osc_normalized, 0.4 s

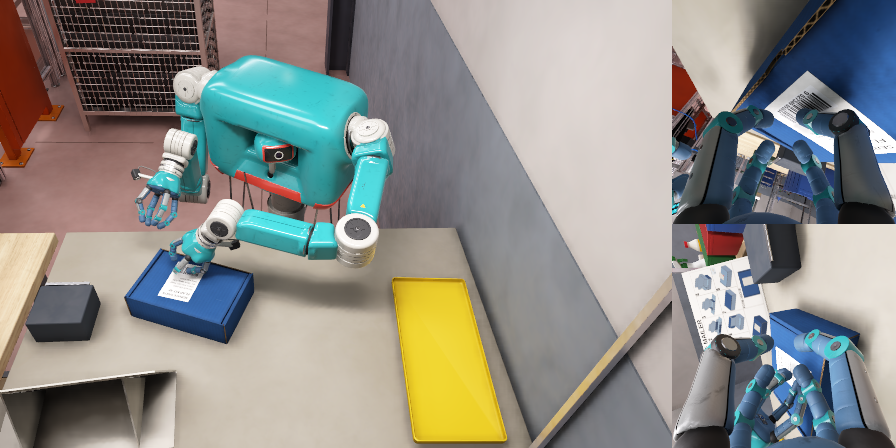R 425 -145 153, 84 13 -53, -49 63 -60, 30, tips 0 -22 123, 22 0 123, 0 22 123, -22 0 123. L 467 -29 100, 17 -55 -82, -2 83 -56, 32, tips 0 24 124, 22 0 123, 0 -22 123, -21 0 123. Base. Camera 1076 605 1061, -67 -26 -70, -43 90 7

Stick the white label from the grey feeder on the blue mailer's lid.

[0.000, 0.000, 0.000, 0.000, 0.000, 0.000, 0.52, 0.000, 0.000, 0.000, 0.000, 0.000, 0.000, 0.000, 0.000, 0.000, 0.000, 0.000, 0.000, -0.032, 0.002, -0.003, 0.000, 0.000, 0.000, 0.44, 0.000, -0.014, -0.004, 0.000, 0.000, 0.000, 0.000, 0.000, 0.000, 0.000, 0.000, 0.000, 0.000, 0.000, 0.000]
